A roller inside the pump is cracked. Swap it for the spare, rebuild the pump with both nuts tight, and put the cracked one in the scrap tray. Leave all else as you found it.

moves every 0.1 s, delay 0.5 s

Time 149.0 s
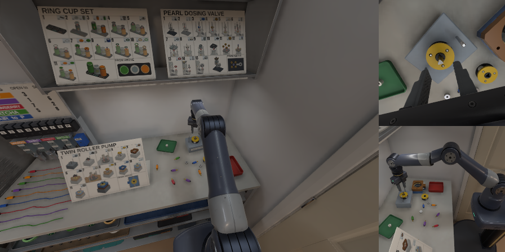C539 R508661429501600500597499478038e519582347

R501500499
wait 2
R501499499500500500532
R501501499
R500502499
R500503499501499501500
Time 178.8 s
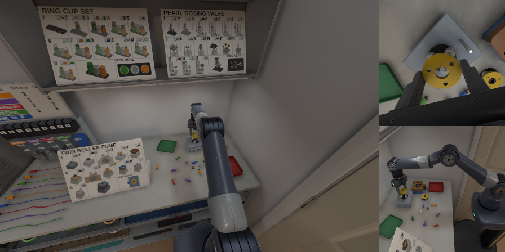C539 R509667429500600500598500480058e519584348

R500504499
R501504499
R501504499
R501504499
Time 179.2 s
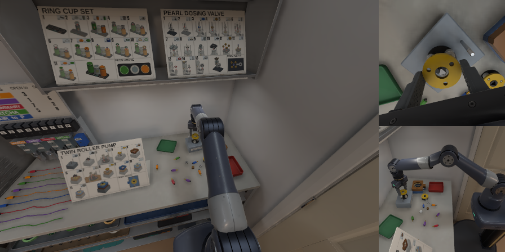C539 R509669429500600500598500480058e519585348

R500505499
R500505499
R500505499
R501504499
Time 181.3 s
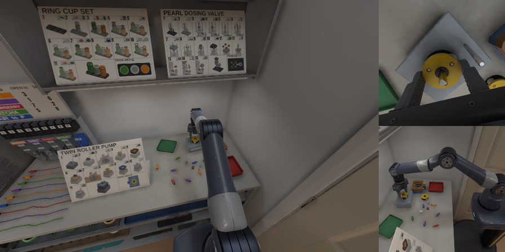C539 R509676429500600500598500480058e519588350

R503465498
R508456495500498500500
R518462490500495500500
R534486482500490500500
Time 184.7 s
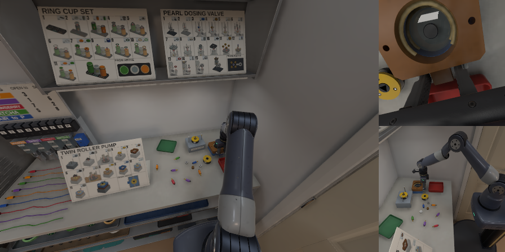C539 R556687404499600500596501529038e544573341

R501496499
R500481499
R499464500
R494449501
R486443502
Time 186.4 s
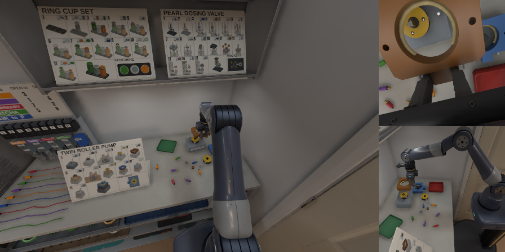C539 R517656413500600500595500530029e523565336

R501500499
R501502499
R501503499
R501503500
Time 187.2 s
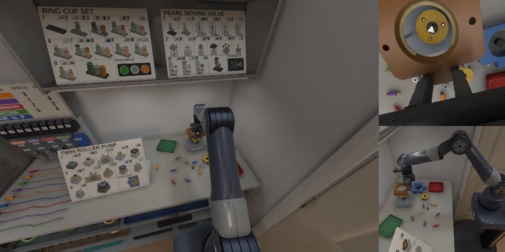C539 R513661414500600500595500530029e522566337

hold
hold
R501508499
R500518499
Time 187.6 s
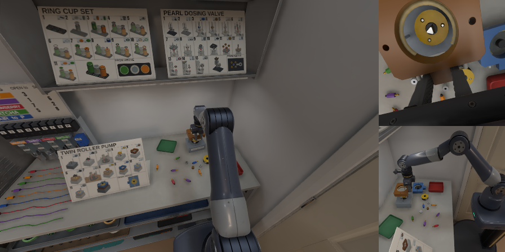C539 R513663414500600500595500530029e522567338

R500522499
R500522499
R501521499
R501517499
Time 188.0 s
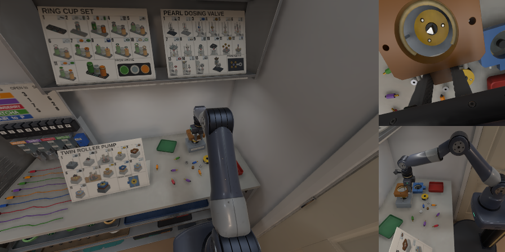C539 R513665414500600500595500530029e522568339

R501512499
R500508500
hold
R500500499
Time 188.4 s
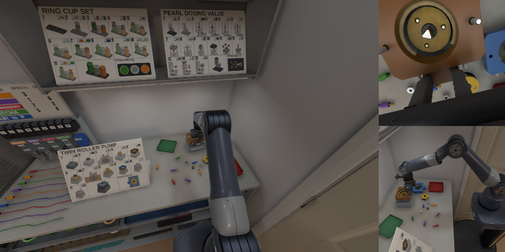C539 R513675414500600500595500530029e521573342

hold
hold
R500499499
hold
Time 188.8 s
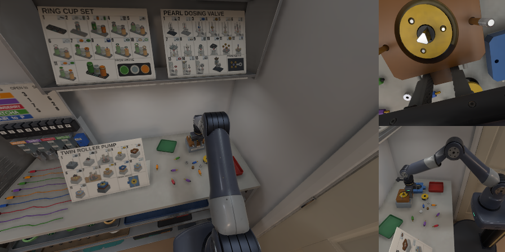C539 R513679414500600500595500530029e521575343

hold
hold
R501499500500500500510
R501499500500500500509
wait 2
R500494499
R500481499
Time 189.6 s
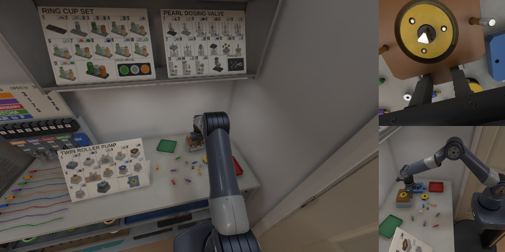C539 R513679414500600500595500530032e521575343

R500467498
R501455498
R505459494
R514484482500502500500
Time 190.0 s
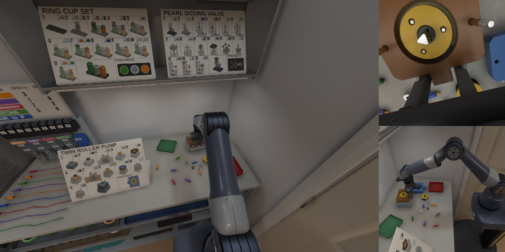C539 R513678415500600500595500530038e521574343

R522512472500504500500
R525527468500504500500
R525534468500504500500
R524536470500504500500
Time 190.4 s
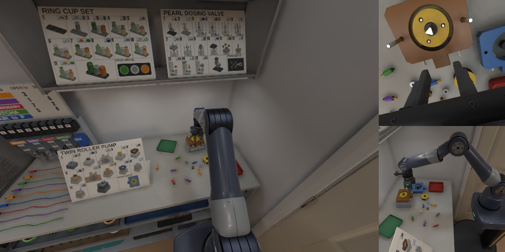C539 R514662414500600500595500530038e522566337

R519534475500504500500
R511528485
R505521493
R502510497
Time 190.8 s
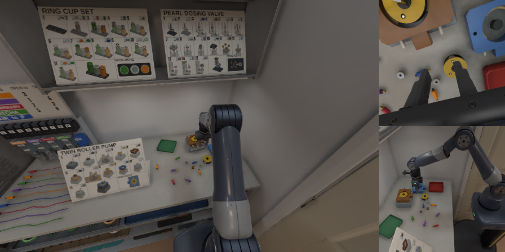C539 R524672401500600500597500524038e527561333

hold
hold
hold
R500501500500500500532
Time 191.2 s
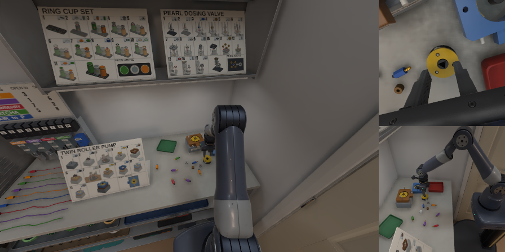C539 R530685394500600500598500520038e530564336

R500503500
R500503500
R501504500
R501509499
R500514499
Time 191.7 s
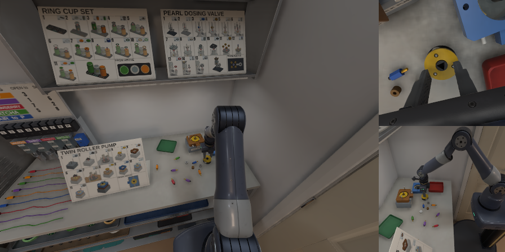C539 R530686394500600500598500521038e530564336

R500518499
R500519499
R500512499
hold
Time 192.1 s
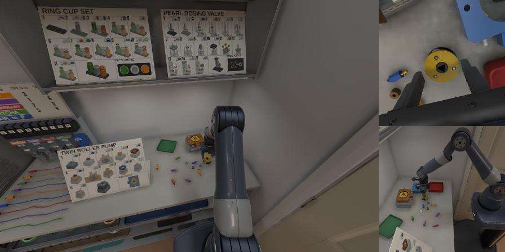C539 R530688394500600500598500521069e530566337

hold
R501499500500500500482
hold
hold
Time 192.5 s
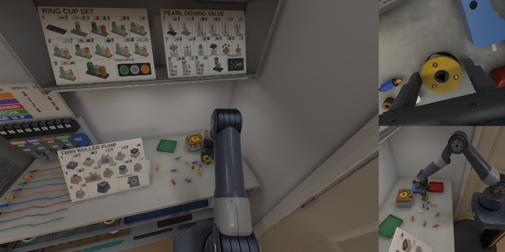C539 R530696394500600500598500520070e530570341

hold
R500497499
R500484499
R499469500500502500490
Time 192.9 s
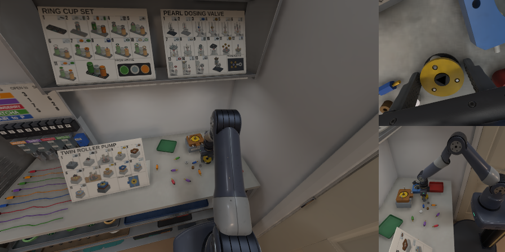C539 R530696394500600500598500520060e530571341

R496458506500512500500
R491454514500524500500
R487455523500536500500
R484459528500544500500
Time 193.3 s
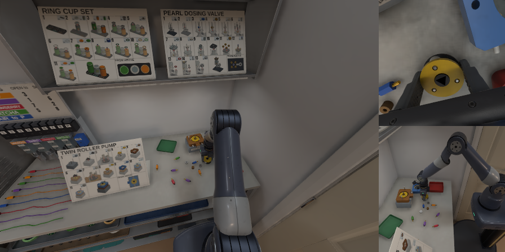C539 R530695394500600500598500520058e530569339

R482462531500547500500
R481465532500548500500
R480470534500549500500
R479478536501548499500
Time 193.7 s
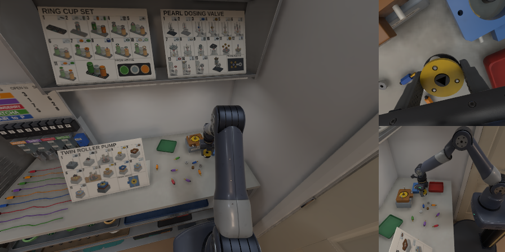C539 R527676399500600500600500495058e528562334

R478495536501544499500
R480512533501538500500
R488521521501524500500
R496521509501510500500
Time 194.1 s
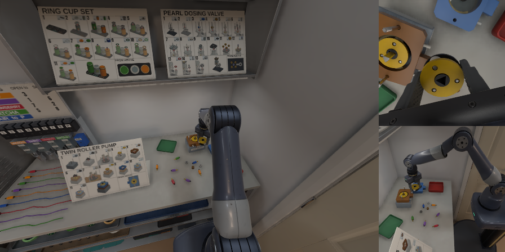C539 R519660413500600500572500430058e524566337

R500512502
hold
R500499499
hold
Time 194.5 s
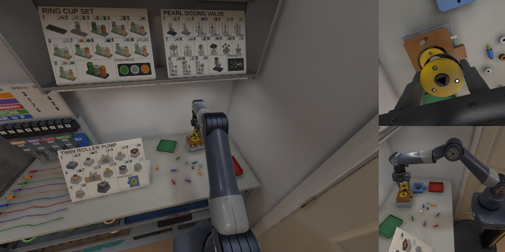C539 R510661427500600499518499402058e519581346

R501500499
R501502499
R501504499
R501504499
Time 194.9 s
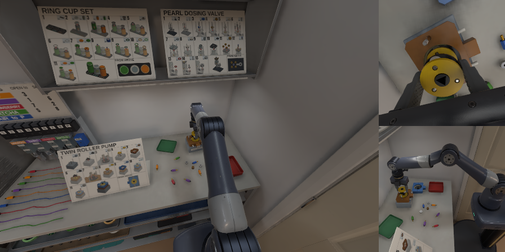C539 R509666429500600500513500401058e519583348

R501504499
R501505499
R500505499
R500505499
R501505499
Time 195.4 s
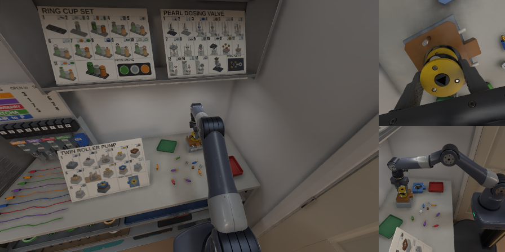C539 R509667429500600500513500401058e519584348

R501505499
R501504499
R500504500
R500504500
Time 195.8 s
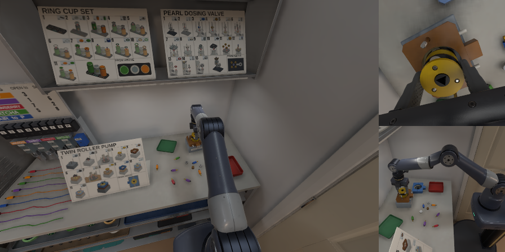C539 R509669429500600500513500401058e519585348

R500505500
R501505499
hold
hold
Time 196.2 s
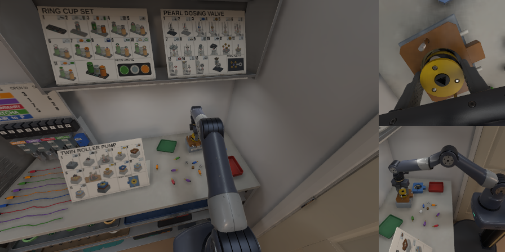C539 R509672429500600500513500401058e519586349

R501499499
hold
hold
hold
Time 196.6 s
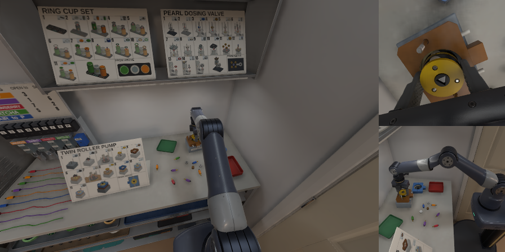C539 R509674429500600500514500401058e519586349

R500499499500500500512
hold
hold
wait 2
R501487499
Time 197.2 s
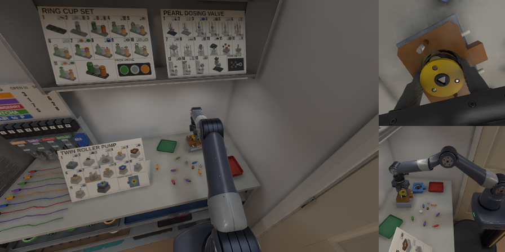C539 R509674429500600500513500401064e519586349

R502471499
R509460495500493501500
R518457490500484501500
R532472482500470500500
R545493475499457500500
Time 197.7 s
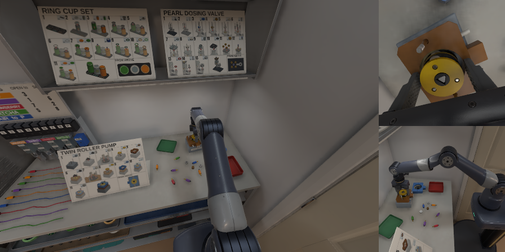C539 R509672429500600500514500401070e519585349

R551511473499451500500
R550520474500449500500
R547527475500448500500
R544531476499449500500
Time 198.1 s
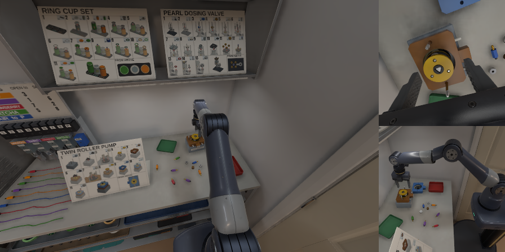C539 R517656425500600501538501408070e524574343

R543534476499451500500
R540534478500454501500
R529531484500466500500
R515527492500482499500
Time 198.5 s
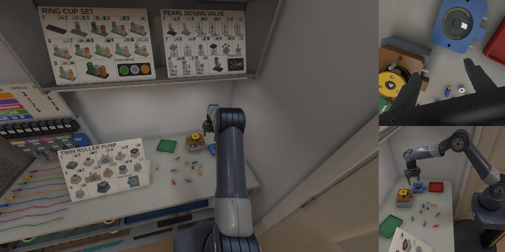C539 R539664414500600501592500460070e534567338

R505517496500493500500
R501505498
hold
hold
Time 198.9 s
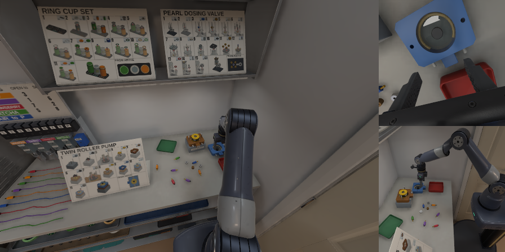C539 R555680405500600500597500524070e543569339

hold
R500501500500500500468
R500503500
R500504499
R500504499
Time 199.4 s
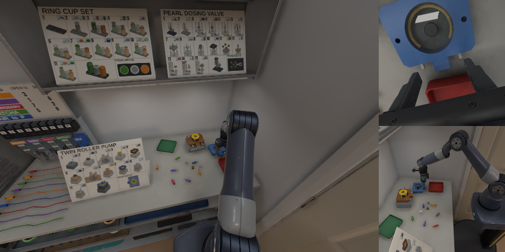C539 R557684404500600500596500530070e544571340

R500506499500499500500
R500510499
R500516499
R500518499
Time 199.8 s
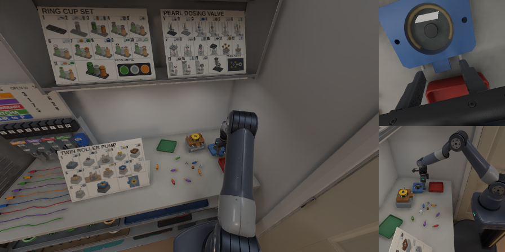C539 R557685405500600500595500530047e544572340

R500512499
hold
hold
hold
